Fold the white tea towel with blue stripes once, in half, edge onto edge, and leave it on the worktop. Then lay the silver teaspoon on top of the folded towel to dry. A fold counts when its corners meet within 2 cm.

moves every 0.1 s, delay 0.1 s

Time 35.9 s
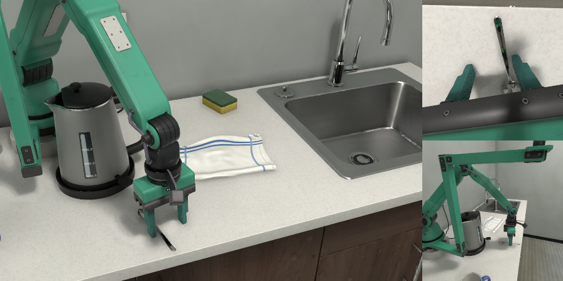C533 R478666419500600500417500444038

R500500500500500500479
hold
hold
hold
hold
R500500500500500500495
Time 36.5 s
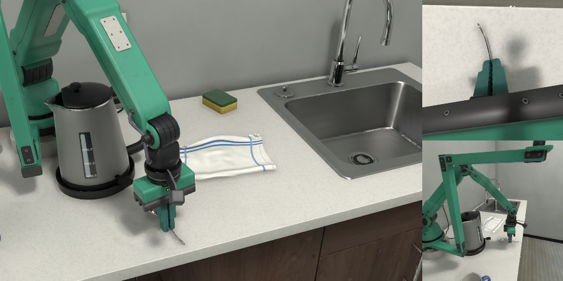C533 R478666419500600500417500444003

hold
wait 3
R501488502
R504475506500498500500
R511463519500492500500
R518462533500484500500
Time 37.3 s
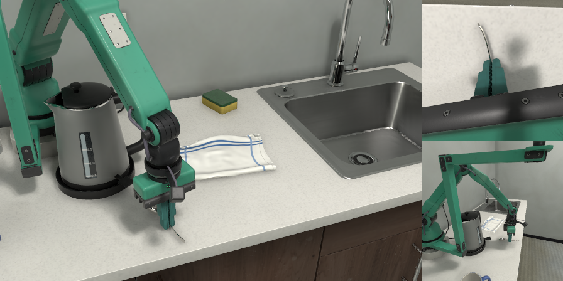C533 R478663420500600500417500444002

R524470548500475500500
R527481558500470500500
R529490563500467501500
R530494564500466501500
R530496565500465501500
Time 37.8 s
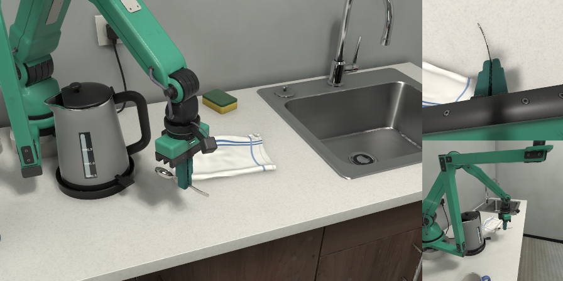C533 R489651442500600500444500417002

R530496565500465500500
R530496565500465500500
R530498564500465500500
R528509560500467500500
R525522554500470500500
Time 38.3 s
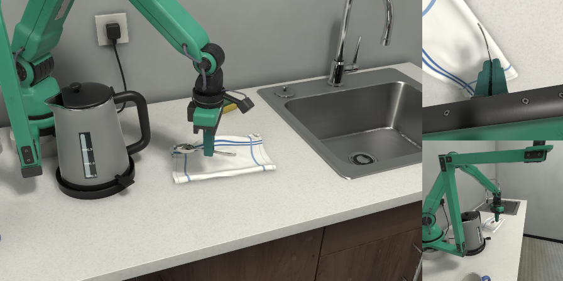C533 R500649466500600500487500401002

R518533539500479500500
R511538523500487500500
R505533510
R502525503
hold
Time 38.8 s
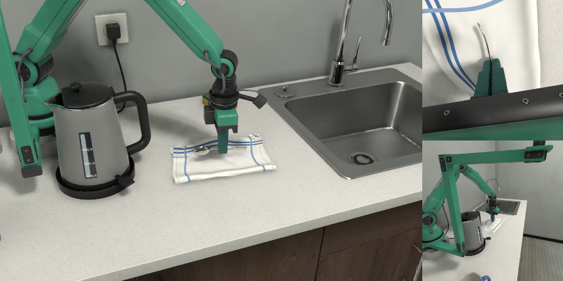C533 R507662481499600500517500401002

R500506500
hold
hold
hold
R500500500500500500528
hold
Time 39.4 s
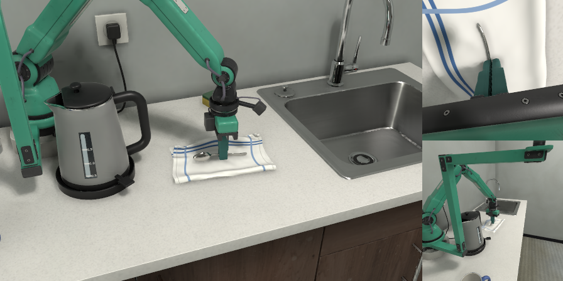C533 R507665482500600500517500401002

hold
hold
hold
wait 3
R500498499
R500491499
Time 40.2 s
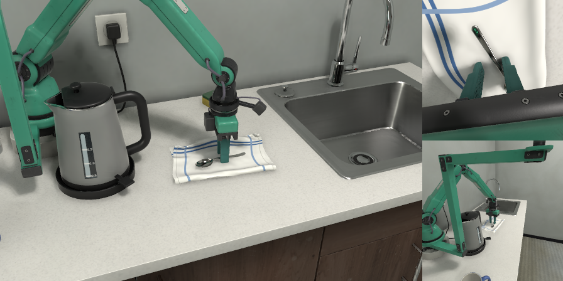C533 R507665482500600500517500401030

R500481499
R500467499
R500456498
R500449494
R500447489
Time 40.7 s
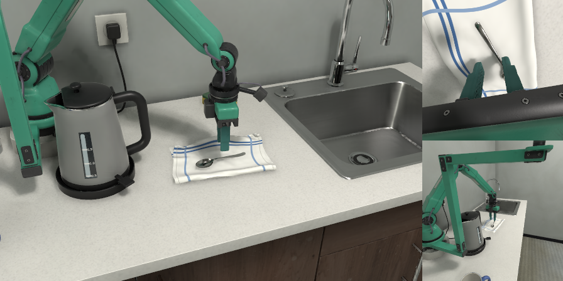C533 R507654481500600500517500401030

R500449485
R501453483
R501462484
R501471487
R500483493
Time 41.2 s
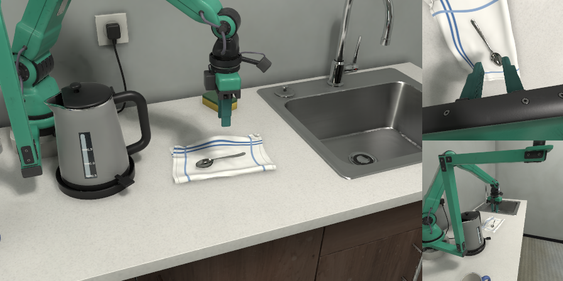C533 R507634475500600500516500401030

hold
R500498499
hold
hold
hold
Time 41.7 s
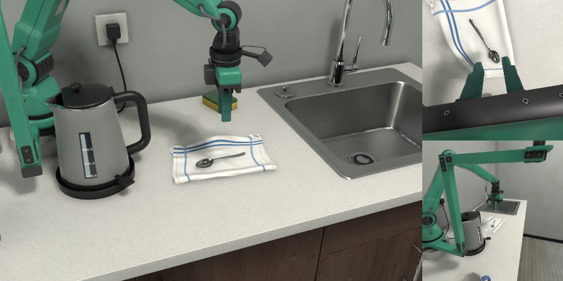C533 R507631474500600500517500401030

hold
hold
hold
hold
hold
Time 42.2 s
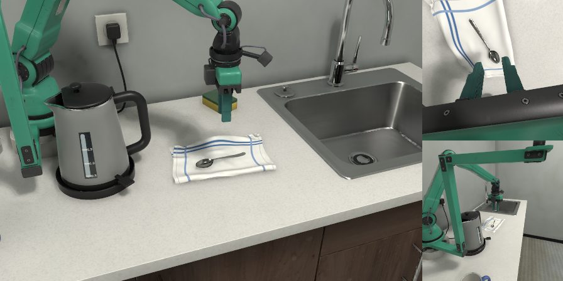C533 R507631474500600500517500401030

done
